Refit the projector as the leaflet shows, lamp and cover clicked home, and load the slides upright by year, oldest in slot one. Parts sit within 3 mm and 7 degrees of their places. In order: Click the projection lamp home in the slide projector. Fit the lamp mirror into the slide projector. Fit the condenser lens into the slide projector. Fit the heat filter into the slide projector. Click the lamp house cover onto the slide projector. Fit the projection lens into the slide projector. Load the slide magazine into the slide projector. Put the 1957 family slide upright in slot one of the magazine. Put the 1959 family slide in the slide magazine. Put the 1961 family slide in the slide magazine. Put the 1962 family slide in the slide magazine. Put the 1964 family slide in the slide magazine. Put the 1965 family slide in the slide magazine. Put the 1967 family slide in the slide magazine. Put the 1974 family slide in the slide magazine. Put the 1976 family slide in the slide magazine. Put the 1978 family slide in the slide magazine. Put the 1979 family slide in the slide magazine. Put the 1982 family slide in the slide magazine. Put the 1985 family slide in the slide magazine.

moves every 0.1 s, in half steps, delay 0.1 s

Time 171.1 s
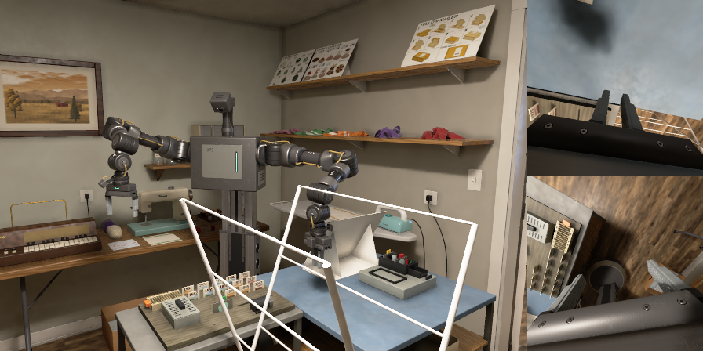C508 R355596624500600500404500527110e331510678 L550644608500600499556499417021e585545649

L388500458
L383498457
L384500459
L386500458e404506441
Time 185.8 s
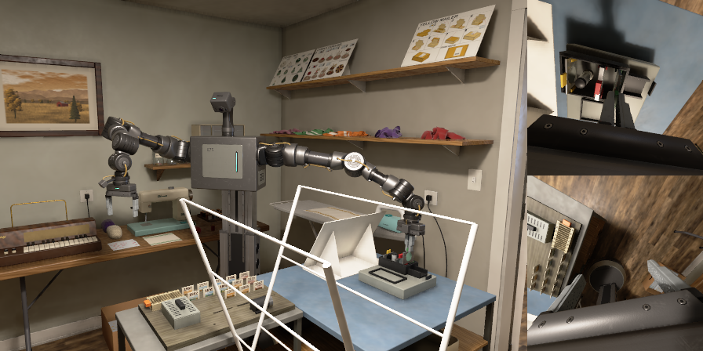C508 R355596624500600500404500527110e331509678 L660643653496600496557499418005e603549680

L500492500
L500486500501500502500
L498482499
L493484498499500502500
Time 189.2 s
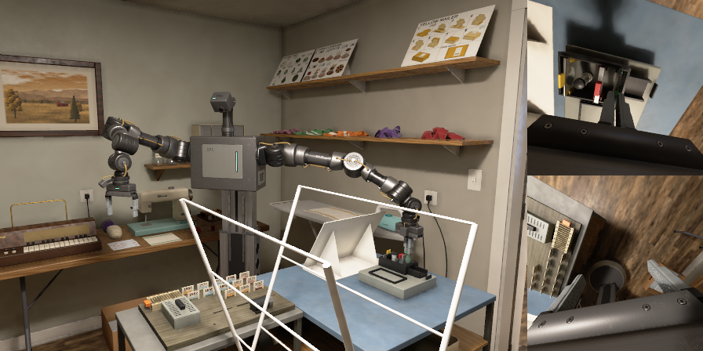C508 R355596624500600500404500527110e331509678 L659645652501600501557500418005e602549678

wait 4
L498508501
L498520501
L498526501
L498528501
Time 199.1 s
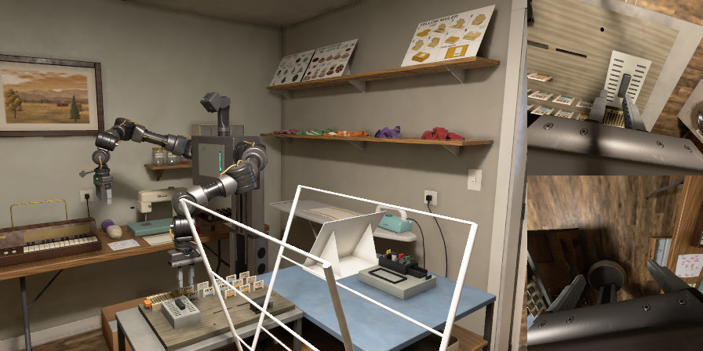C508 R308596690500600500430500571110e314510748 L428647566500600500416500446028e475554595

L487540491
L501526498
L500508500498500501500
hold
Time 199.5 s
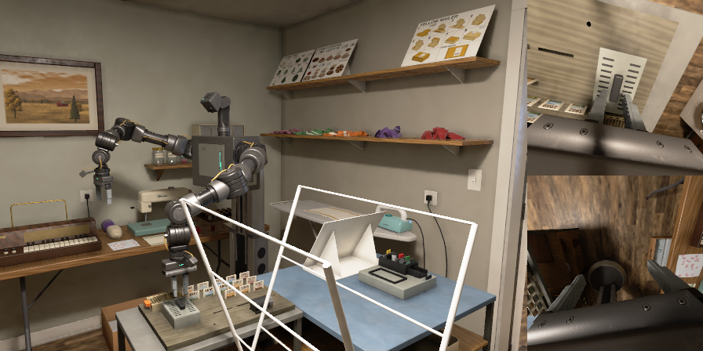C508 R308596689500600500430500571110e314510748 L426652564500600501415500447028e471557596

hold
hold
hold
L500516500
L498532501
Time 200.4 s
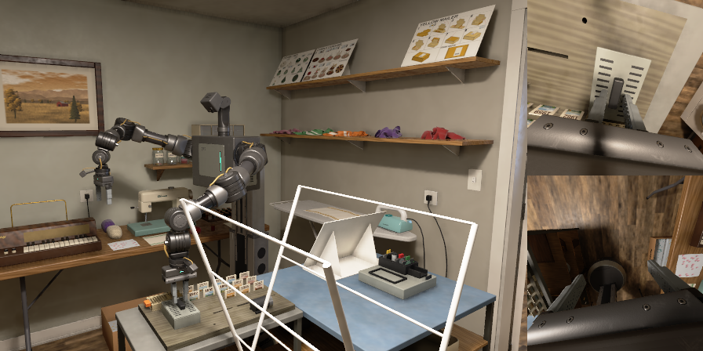C508 R308596690500600500430500571110e314510748 L426661564500600500415500447028e467563598

L502514499
hold
hold
hold
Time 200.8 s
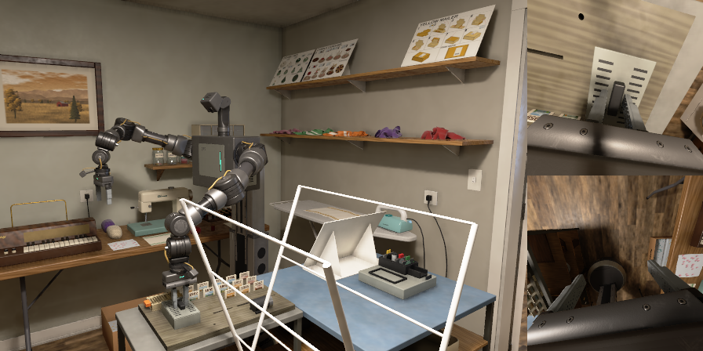C508 R309596690500600500430500571110e314510748 L426663564500600500416500446028e467564599

L498500501500500500472
hold
hold
hold
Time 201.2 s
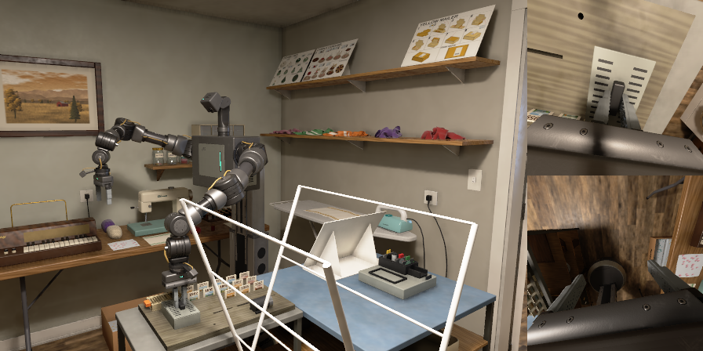C508 R308596690500600500430500571110e314510748 L426663564500600500416500446017e467564599

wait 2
L500476500
L500448500
L500416500
L505396503
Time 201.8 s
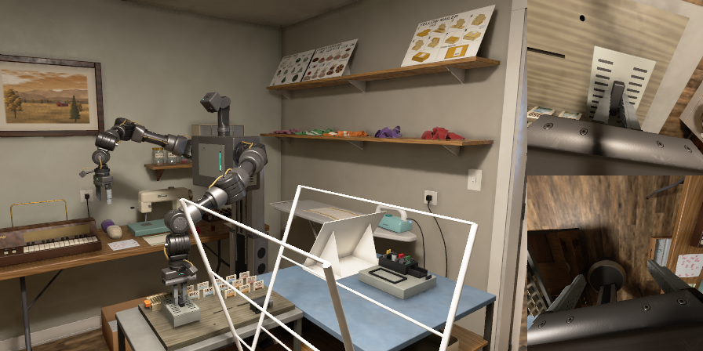C508 R308596689500600500430500571110e314510748 L426659564500600499416500446017e469562598

L513386509e542424479
L526394519502502499500e554412484
L553426539502504499500e577426486
L581462556502504499500e600444492
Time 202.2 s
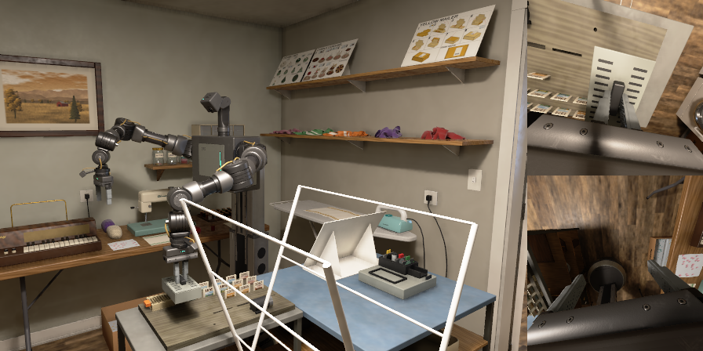C508 R308596690500600500430500571110e314510748 L429636566500600499415499447017e482544593

L597488568502504499500e612470499
L601496568502504499500e612486505
L602500570504506499500e610498512
L597500570
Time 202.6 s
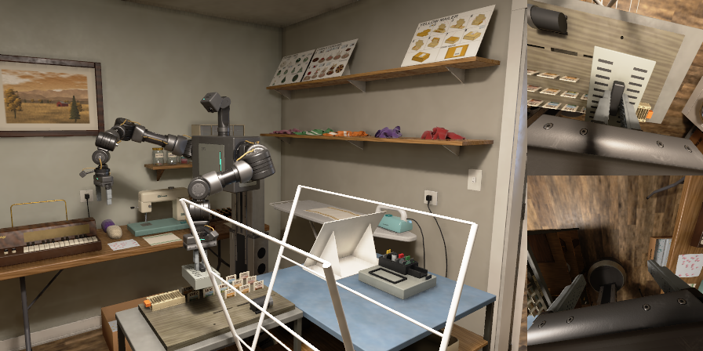C508 R309596690500600500430500571110e314510748 L445633577500600499414499449017e499540593

L598500571502506499500
L598500571
L597500570502506499500
L599500569
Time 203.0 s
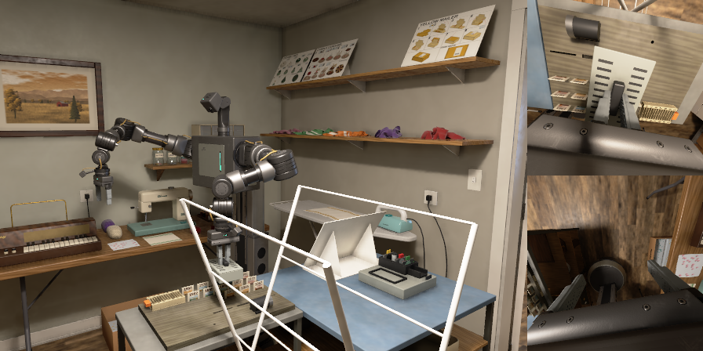C508 R308596689500600500430500571110e314510748 L465633591500600500412500452017e520540598

L597500568502504499500
L599500567502504499500
L598500565502506499500
L601498560501506498500
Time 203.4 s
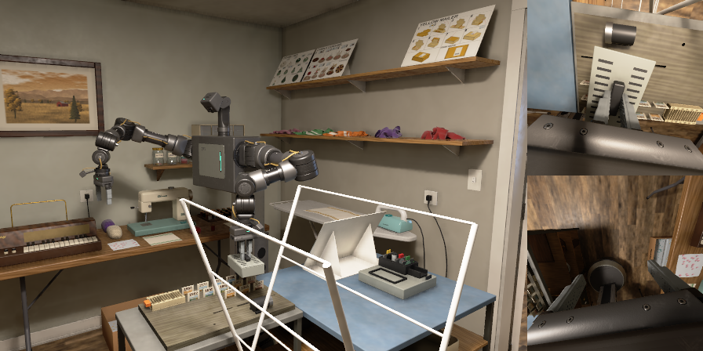C508 R309596689500600500430500571110e314510748 L484633604500600501411500455017e540542607

L606498555501506498500
L608498548
L609500539500504500500
L613500530500506500500e581478608
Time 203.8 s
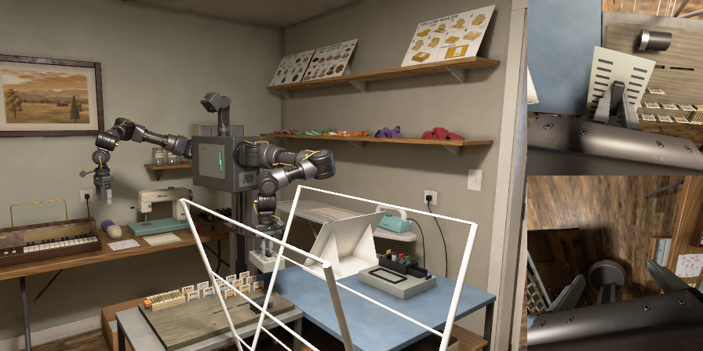C508 R308596689500600500430500571110e314510748 L505633615501600501409501458017e560542623

L618500520500506500500e570470611
L619498509501506498500
L618498499
L616498489500504500500
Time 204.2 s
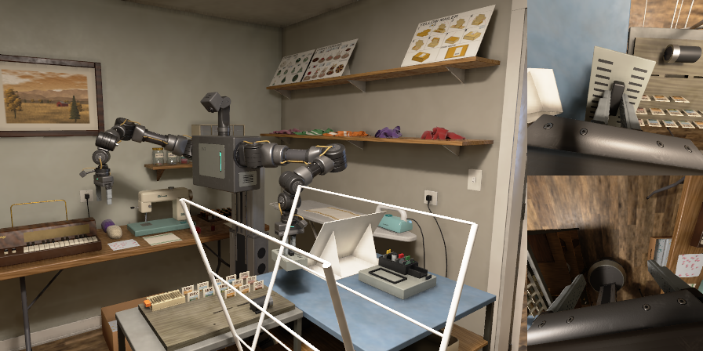C508 R309596690500600500430500571110e314510748 L529634619501600502408502462017e574537645

L617500480500506500500e526488567
L615500473e516496547
L613500465499504498500
L609500460499504498500
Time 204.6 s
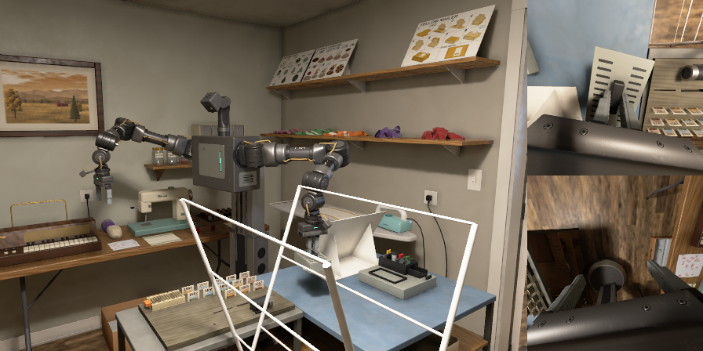C508 R309596690500600500430500571110e314510748 L554633614501600502406502465017e580534659

L609498458499506498500
L609498458499506498500e492498479
L605498459499506498500e493502475
L601498460499504498500e487504464
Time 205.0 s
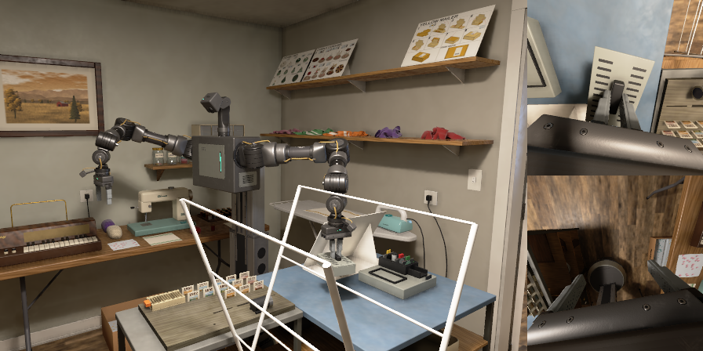C508 R308596689500600500430500571110e314510748 L573633607501600502405502468017e579533657

L586498465499504498500e483500457
L573502471e484506461
L553498476499502498500
L539498484
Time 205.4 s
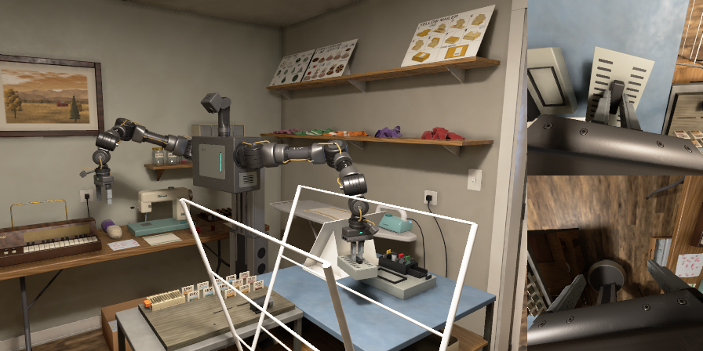C508 R309596689500600500430500571110e314510748 L593633599502600502404502471017e576534648

L521498494
L508498498
hold
L498498501500502500500
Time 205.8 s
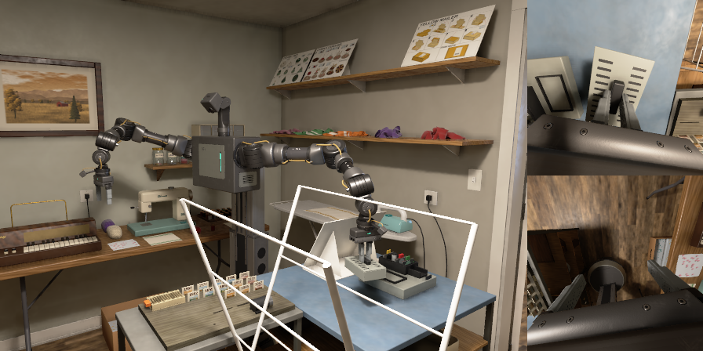C508 R309596689500600500430500571110e314510748 L597633597502600503404503471017e575534646

hold
hold
B500500504
B500500516
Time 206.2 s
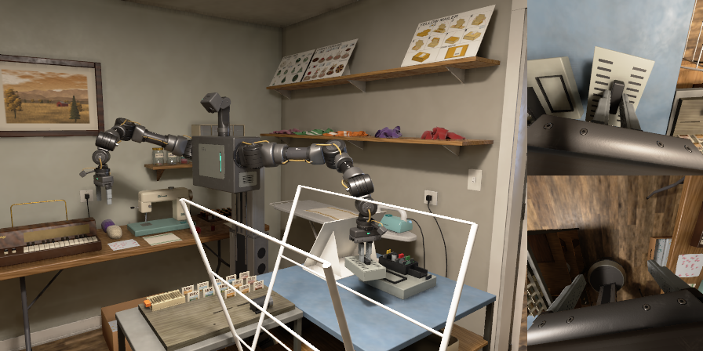C508 R309596689500600500430500571110e314510748 L597633597502600503404503472017e575534646

B500500534
R503498497 L505500503 B500500551
R505498496 L507502502 B500500564
B500500569
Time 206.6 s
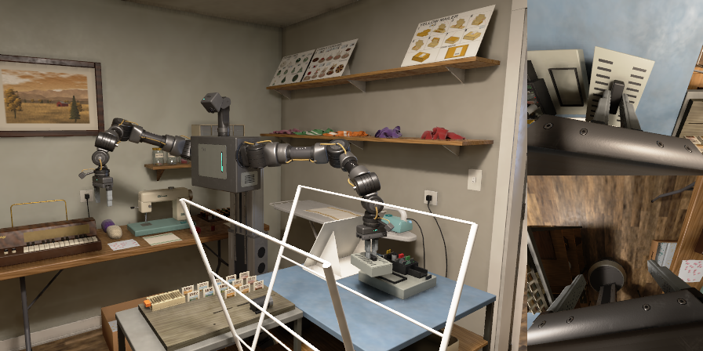C508 R315596674500600500423500563110e315510729 L612633613502600503408503462017e587534663

R502500499 L503500503500498500500 B500500570
L499498502 B500500563
B500500554
L496496499 B500500538
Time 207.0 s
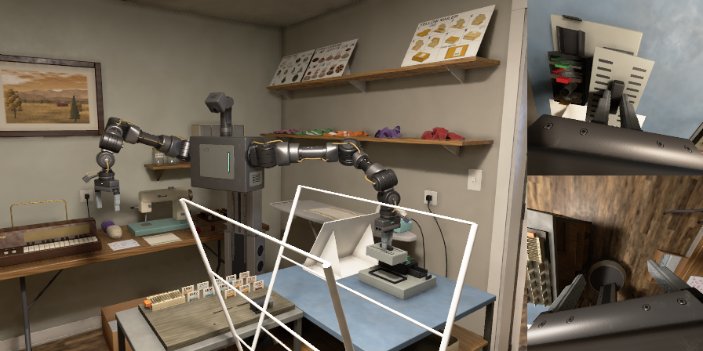C508 R330596651500600500413500549110e319510709 L633634642502600503416503446017e598534683

R497500503 L497498497 B500500519
R494500502 L497498497
R494500502 L494498495500502500500
L496496499
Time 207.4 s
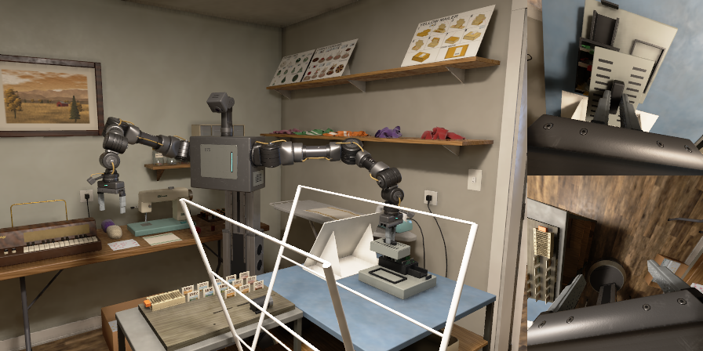C508 R337596642500600500410500543110e322510699 L640634655501600503420503440017e602534693

R499500502
hold
hold
hold
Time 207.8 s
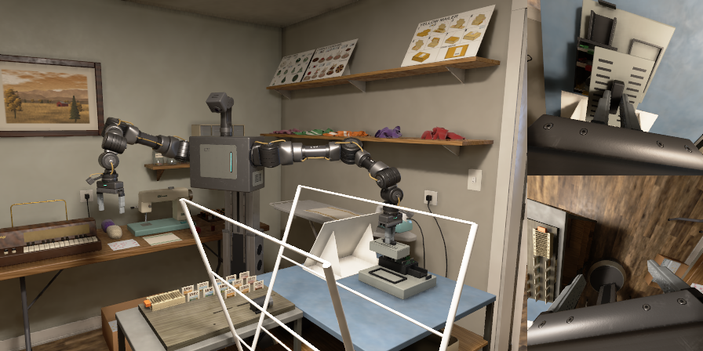C508 R337596643500600500410500543110e322510700 L639633654501600503420503441017e602534693

hold
L515496510
L535498521500502500500
L555502532500504500500
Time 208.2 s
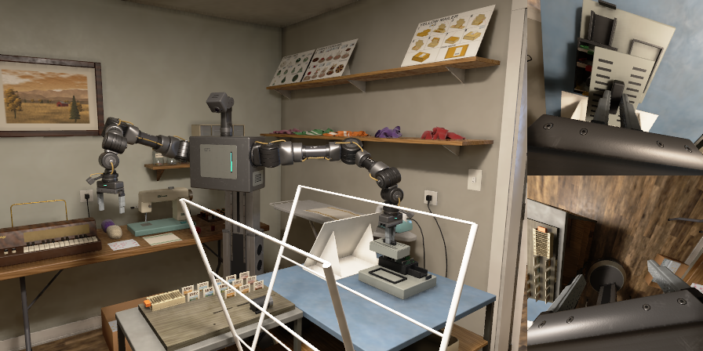C508 R337596642500600500410500543110e322510700 L640633654501600503420503441017e602534692

L560508535502506499500
L550522529
L527536515
L510538505
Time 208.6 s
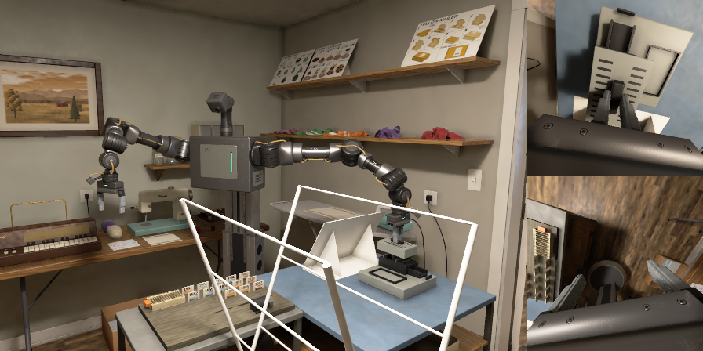C508 R337596643500600500410500543110e322510700 L651635661501600504418503443017e601537688

L502532501499500498500
L501518502
hold
hold
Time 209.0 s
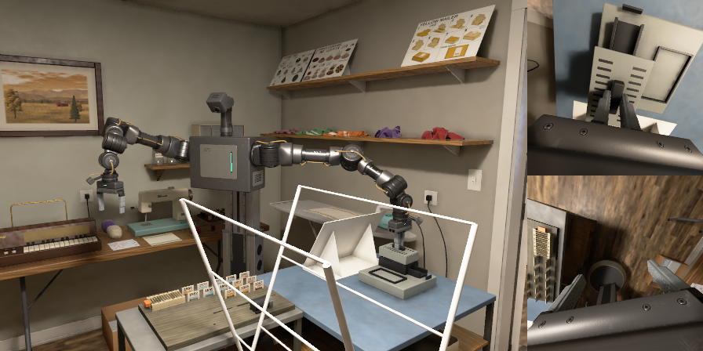C508 R337596643500600500410500543110e322510700 L652642661502600504418503443017e601542685

hold
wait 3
L500500500
L499504498
L499508498
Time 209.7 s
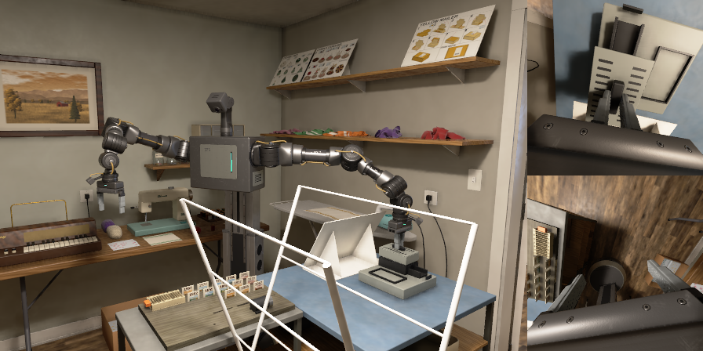C508 R337596643500600500410500543110e322510700 L652642661502600504418504443017e601542685

L500508500
L501504504
L502500506
L500500506
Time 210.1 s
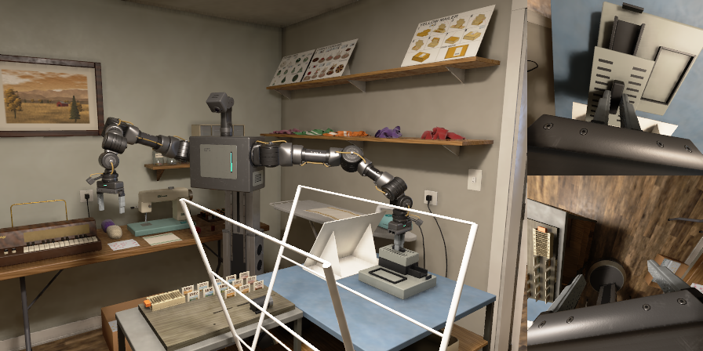C508 R337596642500600500410500543110e322510700 L652644661502600504418504443017e601543685

L499500504501500502500
hold
L501498502498500501500
hold
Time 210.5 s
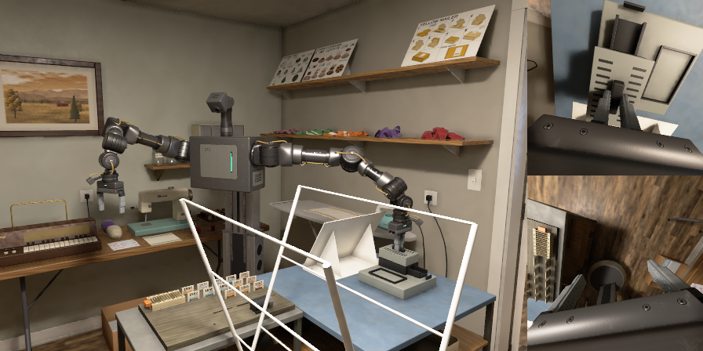C508 R337596642500600500410500543110e322510700 L652644662501600503418503443017e601543685

L499500502498500501500
hold
L501500502
L501498502499500502500
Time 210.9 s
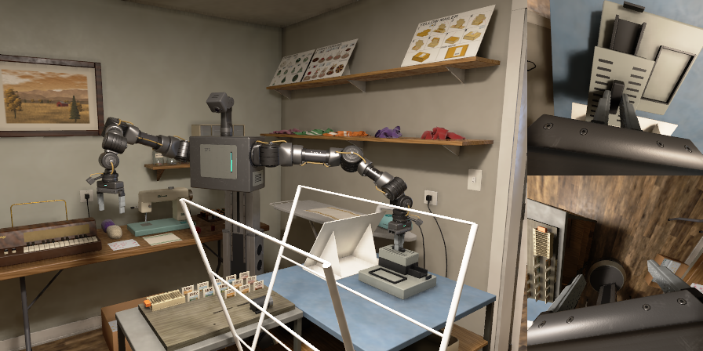C508 R337596643500600500410500543110e322510700 L652644662501600502418502443017e601543686

hold
L499498502
hold
L498500501498500501500
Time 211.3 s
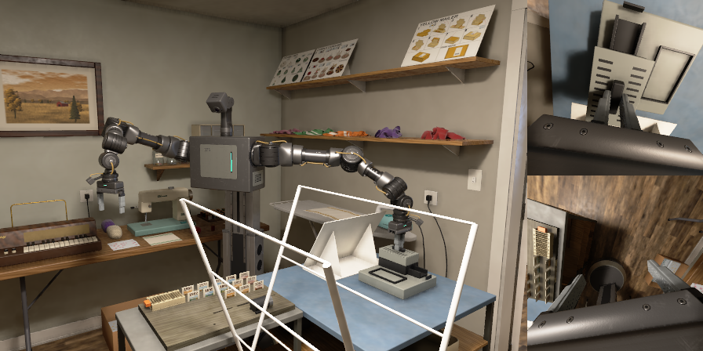C508 R337596643500600500410500543110e322510700 L653644662500600501418501443017e601543686

L500502500
hold
hold
hold
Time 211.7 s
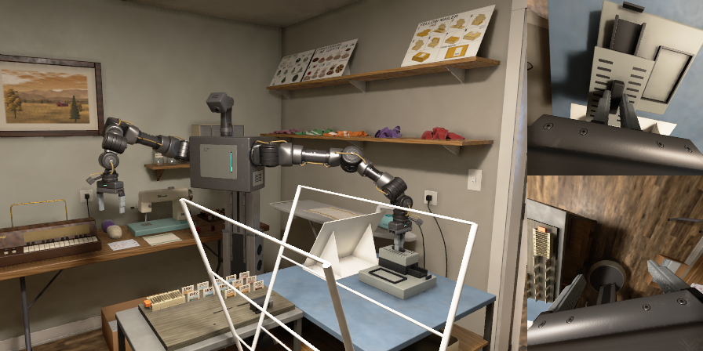C508 R337596643500600500410500543110e322510700 L653644662500600500418500443017e601543686

L500506500
L500512500
L500516500
L500522500
L499526498
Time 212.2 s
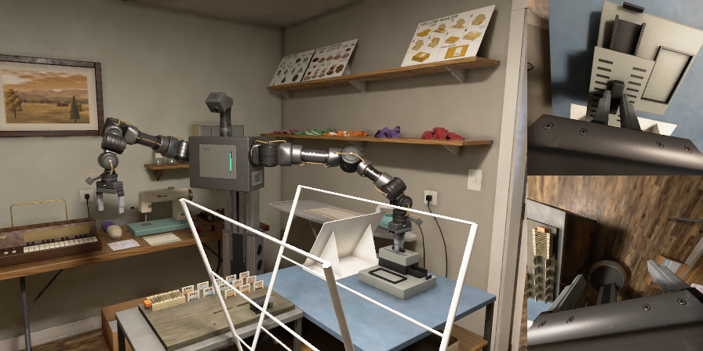C508 R336596643500600500410500543110e322510700 L652644662500600500418500443017e601544686

L500530500
hold
hold
hold
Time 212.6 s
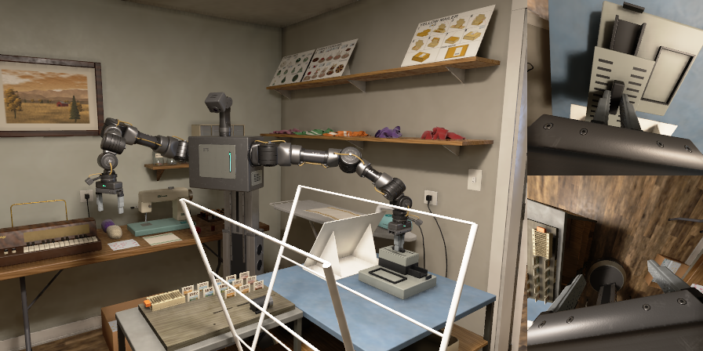C508 R335597643501600500410501543110e322510700 L653645662501600500418500443017e601545685

L500520500
L500512500
L500504500
L499496498
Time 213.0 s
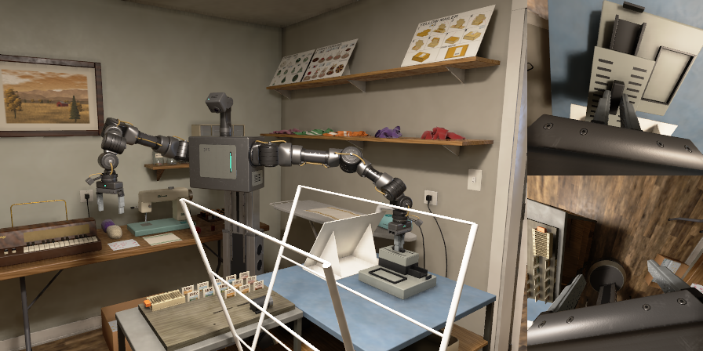C508 R336596643500600500410500543110e322510700 L653645662500600500418500443017e601544686

hold
hold
L500494500
hold
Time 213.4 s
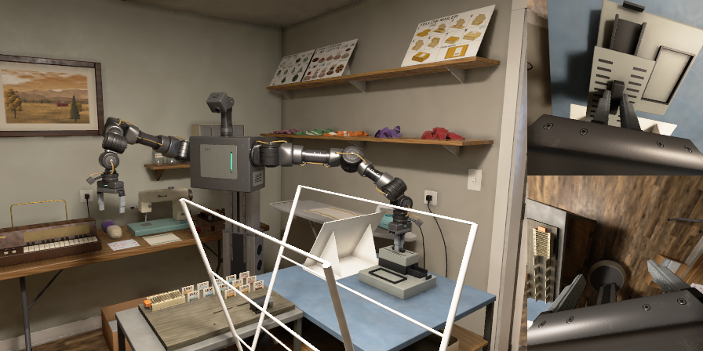C508 R337596643500600500410500543110e322510700 L653645662500600500418500443017e601544687

hold
hold
L498498501
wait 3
L498498501500500500540
L498498501500500500540
L498498501500500500540
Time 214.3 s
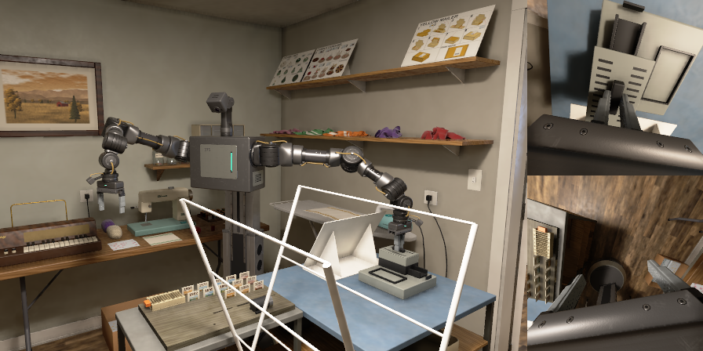C508 R337596643500600500410500543110e322510700 L653645662500600500418500443017e601543687

L498498501500500500537
hold
hold
hold
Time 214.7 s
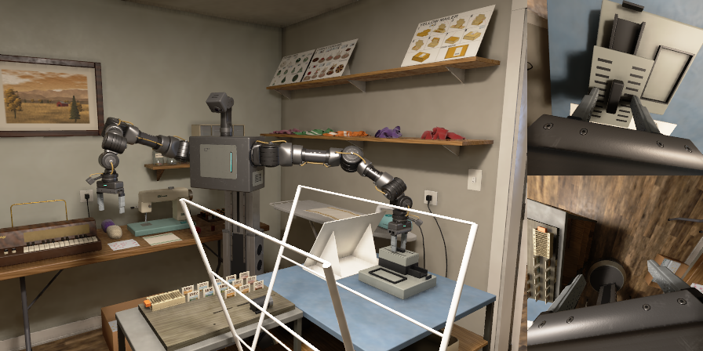C508 R337596643500600500410500543110e322510700 L652645662500600500418500443058e601543687

hold
hold
L498476499
L489456491500498500500
L459460472498488499500
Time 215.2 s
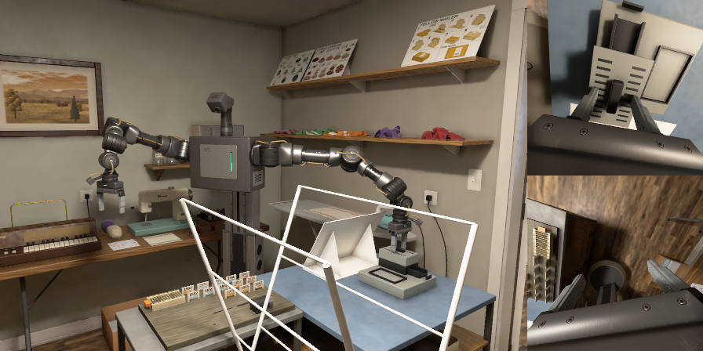C508 R337596643500600500410500543110e322510700 L652643662500600500418500443058e601542687

L425480449497478497500
L406492434495472497500
L402496429495470497500
L400500429495470497500e503514516
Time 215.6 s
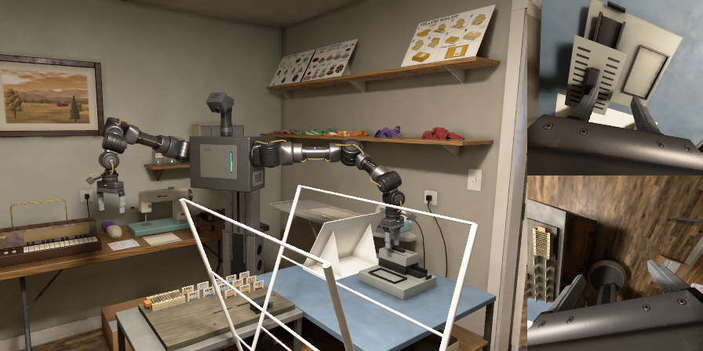C508 R337596643500600500410500543110e322510700 L640638654502600498425500433058e602536694

L401502431495470497500
L400500435495470497500
L399500438498470499500
L397500440498470499500
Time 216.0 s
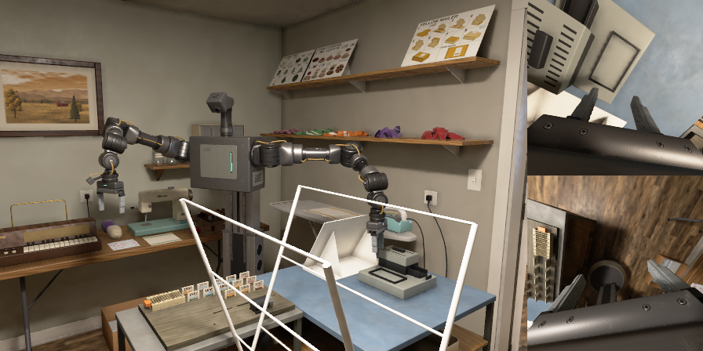C508 R337596643500600500410500543110e322510700 L620638640505600496441499419058e602539695

L393500441500470500500
L393500446498468501500e492516444
L391500448498468501500e489518441
L388500451499468502500
